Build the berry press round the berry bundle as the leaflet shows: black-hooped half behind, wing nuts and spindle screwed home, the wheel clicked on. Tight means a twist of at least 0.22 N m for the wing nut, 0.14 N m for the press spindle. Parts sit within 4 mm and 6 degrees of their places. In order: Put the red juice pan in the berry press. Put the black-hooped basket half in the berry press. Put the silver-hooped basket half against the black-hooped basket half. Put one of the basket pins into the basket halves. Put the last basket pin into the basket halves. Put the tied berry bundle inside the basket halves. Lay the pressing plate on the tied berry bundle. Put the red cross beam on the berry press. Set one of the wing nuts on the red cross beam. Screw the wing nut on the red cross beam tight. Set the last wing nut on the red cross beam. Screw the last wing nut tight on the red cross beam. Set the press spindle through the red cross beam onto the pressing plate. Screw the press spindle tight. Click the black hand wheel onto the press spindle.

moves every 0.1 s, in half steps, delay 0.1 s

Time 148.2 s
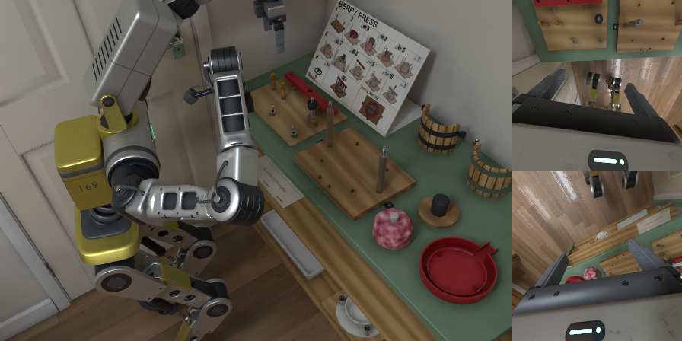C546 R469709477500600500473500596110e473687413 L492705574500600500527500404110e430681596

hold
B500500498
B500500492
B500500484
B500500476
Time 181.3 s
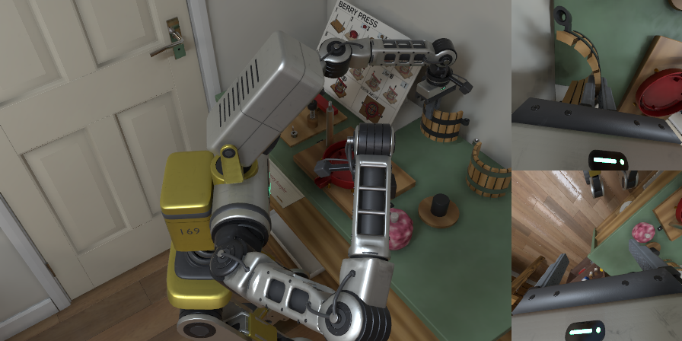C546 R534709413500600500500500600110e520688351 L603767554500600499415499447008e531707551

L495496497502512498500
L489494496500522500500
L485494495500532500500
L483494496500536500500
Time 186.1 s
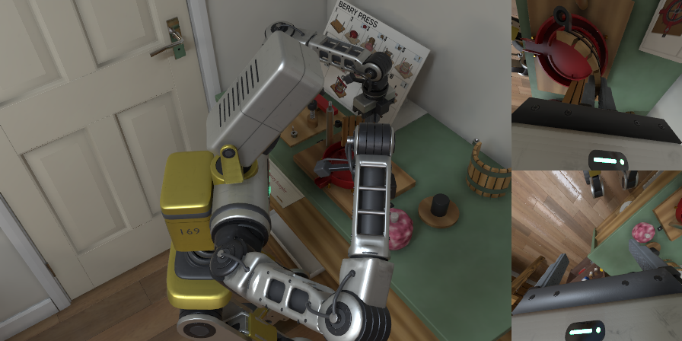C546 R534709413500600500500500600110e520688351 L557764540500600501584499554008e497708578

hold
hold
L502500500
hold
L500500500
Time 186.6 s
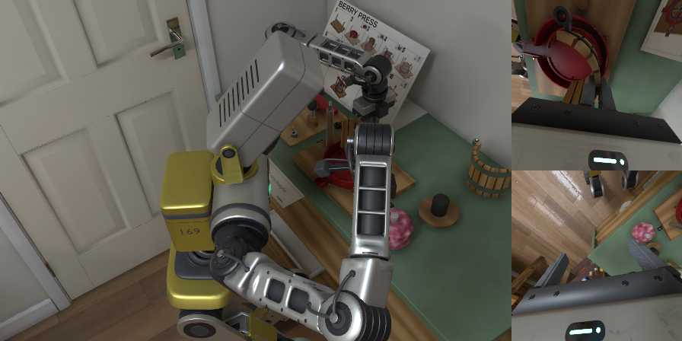C546 R534709413500600500500500600110e520688351 L557765539500600501585500553008e497708578

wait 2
L498508500500502498500
L498518500
L498522500
L500522500
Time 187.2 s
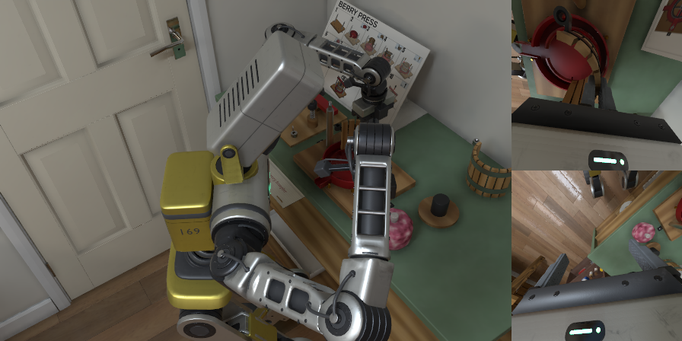C546 R534709413500600500500500600110e520688351 L557768540501600501585499552008e496709578

L502520500
L502518500
L502510500
hold
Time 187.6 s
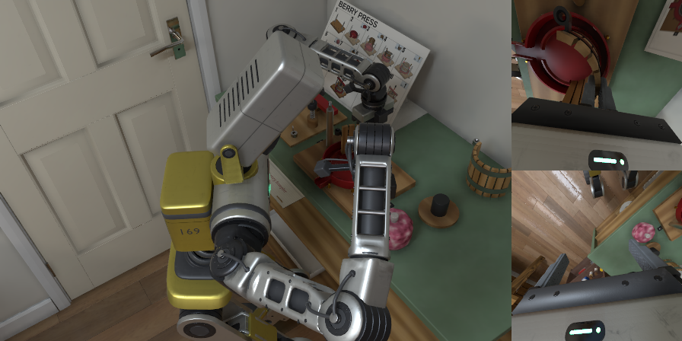C546 R534709413500600500500500600110e520688351 L557772540501600501585499552008e497710578

hold
L500504500500500500520
hold
hold
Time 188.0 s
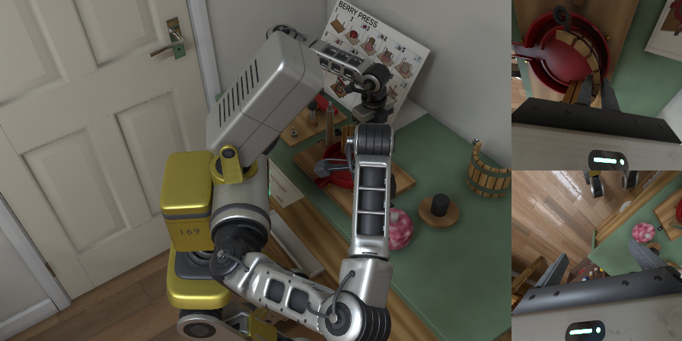C546 R534709413500600500500500600110e520688351 L557772540500600501585499552028e497710578

hold
hold
hold
L500486498
L500470498
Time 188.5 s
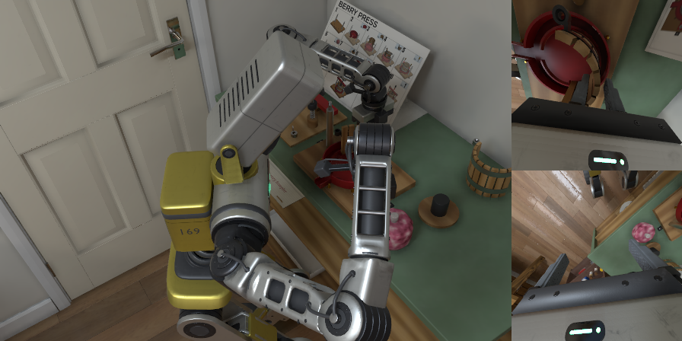C546 R534709413500600500500500600110e520688351 L557771539500600501585499552028e497710578

L500442498
L500420500
L500406500
L500406498e503466493
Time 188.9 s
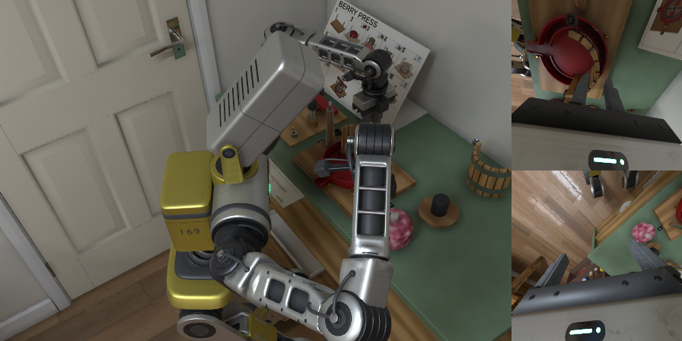C546 R534709413500600500500500600110e520688351 L557756539501600501585499552028e497707578

L502416500
L502432500498500500500
L500454500
L500472500
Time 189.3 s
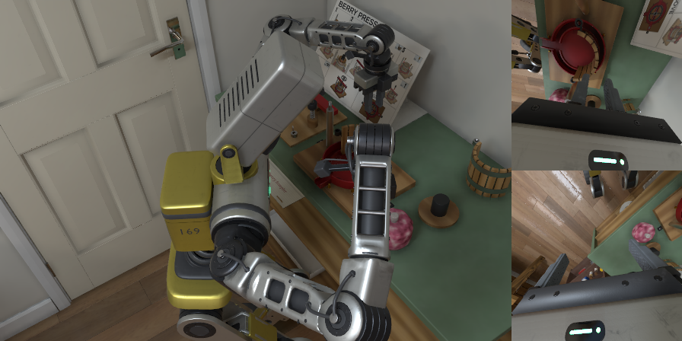C546 R534709413500600500500500600110e520688351 L557741539501600500585499552028e497702576

L500486500
hold
hold
hold
B500500502
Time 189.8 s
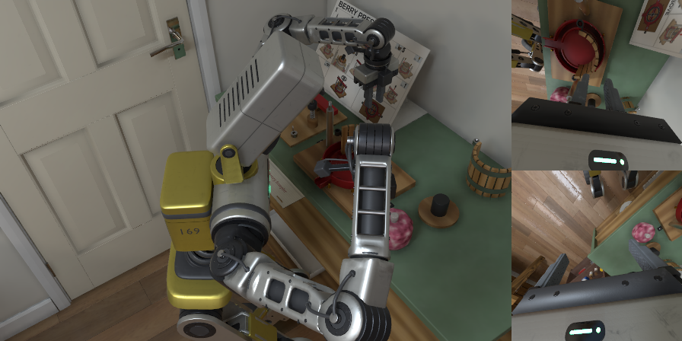C546 R534709413500600500500500600110e520688351 L557739539501600500585499552028e498701576

B500500509
B500500518
B500500528
B500500538
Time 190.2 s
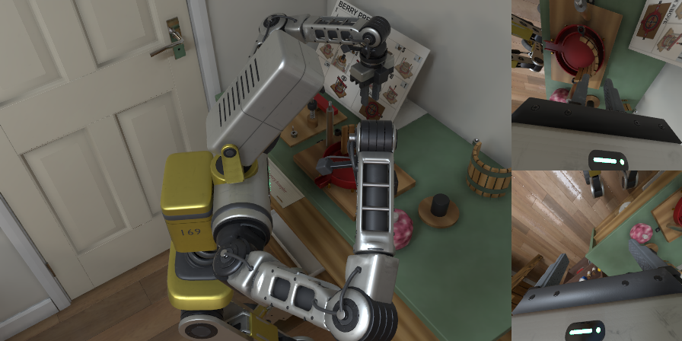C546 R536709417500600500495500600110e525688354 L553739544501600500583499557028e491701578

R500500502 L498500502 B500500547
B500500555
B500500561
B500500567
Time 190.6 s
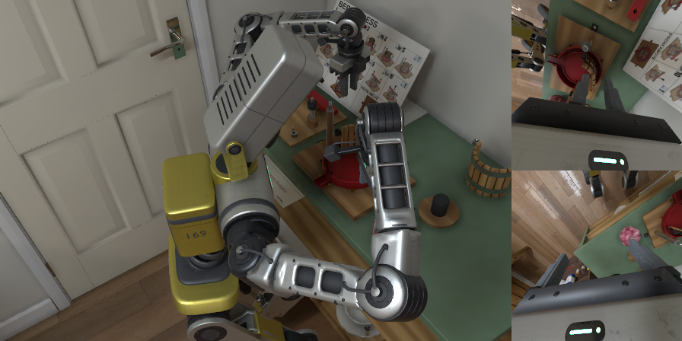C546 R541709430500600500479500598110e540688366 L537739558501600500572499569028e471701582

B500500573
B500500577
B500500579
L498500500 B500500581
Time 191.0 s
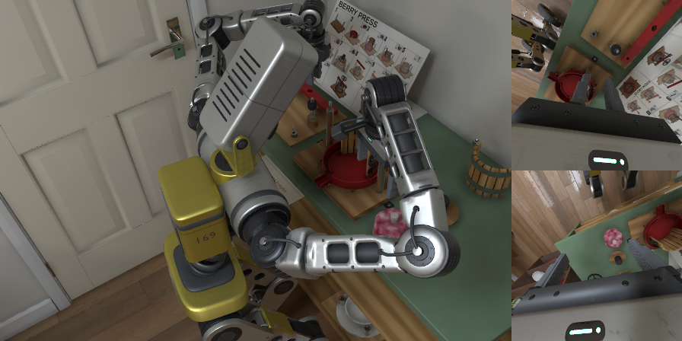C546 R544709449500600500457500590110e558688387 L511739573501600500555499584028e441701581

B500500581
B500500580
B500500578
R500500500 B500500575
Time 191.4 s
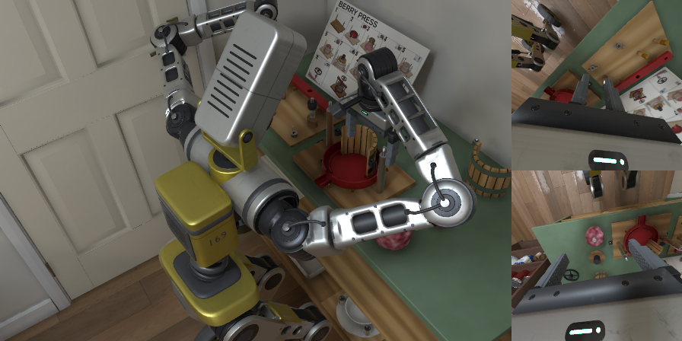C546 R542709470500600500437500578110e571688413 L481739583501600500533499594028e411701573

B500500571
B500500565
L502500500 B500500558
B500500550
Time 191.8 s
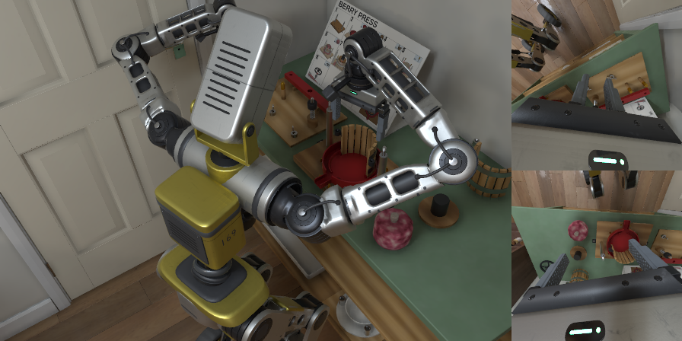C546 R537709486500600500423500564110e576688436 L455739584500600501514499599028e388701562

B500500542
B500500534
L502500500 B500500524
B500500514
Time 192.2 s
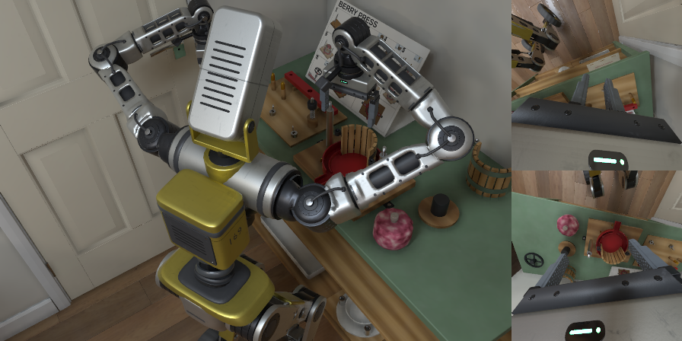C546 R533709494500600500416500555110e578688448 L441739583500600501503499600028e377701554

R502500498 L502500502
hold
hold
hold
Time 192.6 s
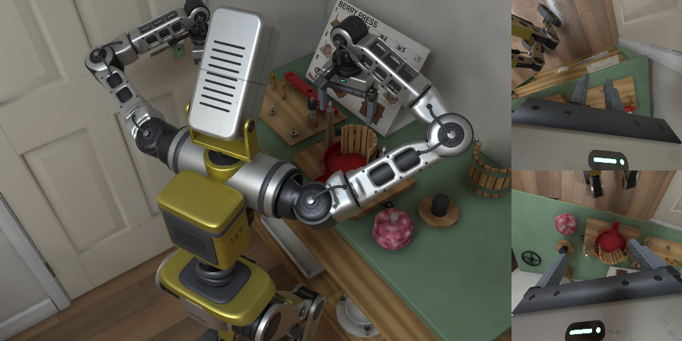C546 R533709494500600500416500554110e578688449 L440739583500600501503499600028e377701553

R509504502500506500460
R519510504500512500460e504500481
R536520504500522500460e506496464
R548526505500530500460e506494454
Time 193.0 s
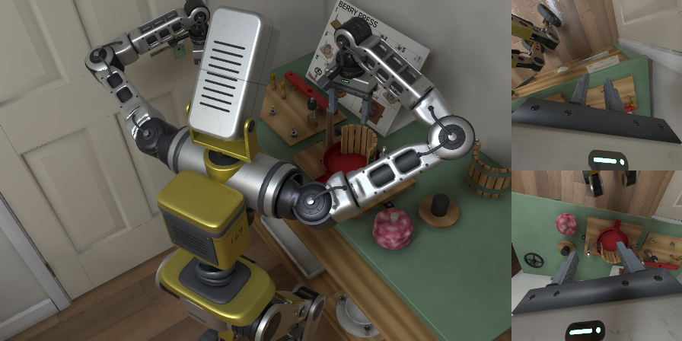C546 R537711495500600500421500562058e579687445 L440739583500600501503499600028e377701553

R555530508500534500470e503494452
R559530509500536500500e502496456
R559530509500538500500e502500465
R559530509502538500500e506512474
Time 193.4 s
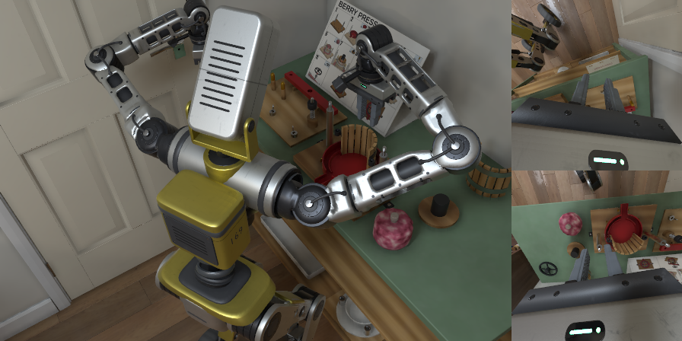C546 R550718497499600499441500580028e579687436 L440739583500600501503499600028e377701553

R559530509502536498500e508518480
R559530509500536500500
R559530507500536500500
R559530507500538500500
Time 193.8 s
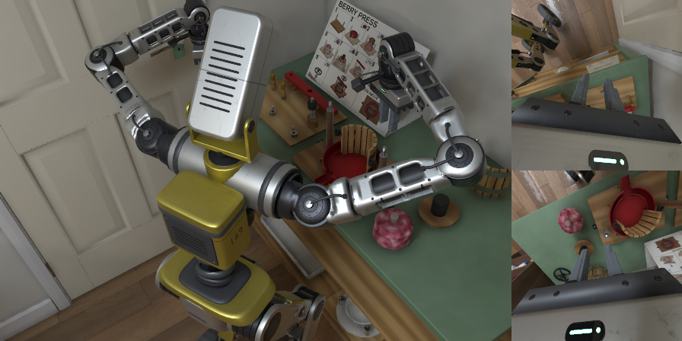C546 R563725498499600500465500594028e581691432 L440739583500600501503499600028e377701553

R558530509500538498500
R558530509500536498500
R559530509500536500500
R559530509502536500500
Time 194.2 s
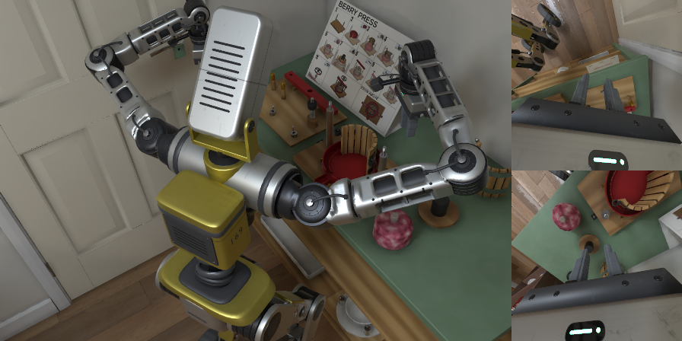C546 R575731500499600500492500600028e582695431 L440739583500600501503499600028e377701553

R559532509502536500500
R559530509500536500500e502506502
R559530509500538498500
R558530511500538498500
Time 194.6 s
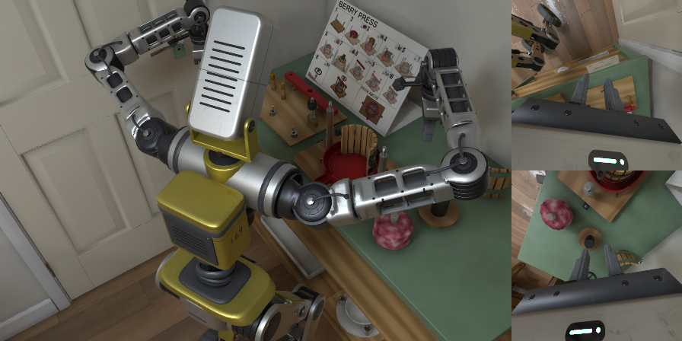C546 R588738502500600500520500598028e583697432 L440739583500600501503499600028e377701553

R558532509500536500500
R559530509502536500500
R559528509502536498500
R558530509500536498500
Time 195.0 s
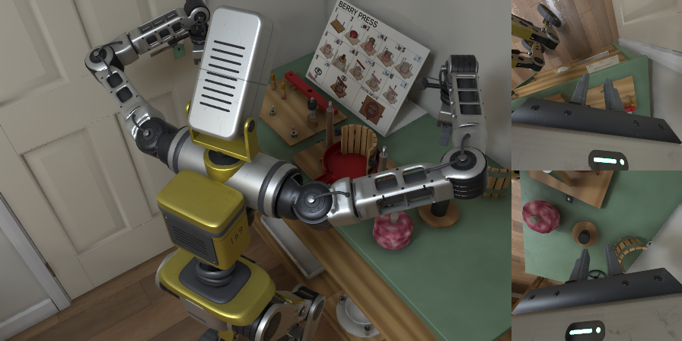C546 R601744504500600500546500589028e584699435 L440739583500600501503499600028e377701553

R559530509500536500500
R561530508500536500500
R559530507500536500500
R557532507500538498500
